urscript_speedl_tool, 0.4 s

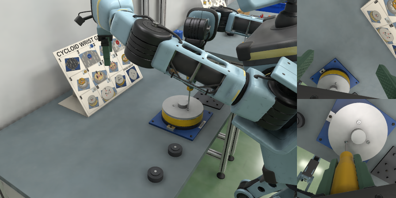R 157 494 874, 0 100 0, -20 0 98, 27. L -145 387 890, 0 100 0, -7 0 100, 110. Base. Camera 688, 0 54 84, 100 0 0

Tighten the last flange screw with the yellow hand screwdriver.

speedl(in_tool([0.001, -0.003, 0.007, -0.02, 0.00, -0.19]), a=5) # right
rq_move(254) # right
speedl(in_tool([0.000, 0.000, 0.000, 0.00, 0.00, 0.00]), a=5) # left
rq_move(1) # left
set_base([0.000, 0.000, 0.000])
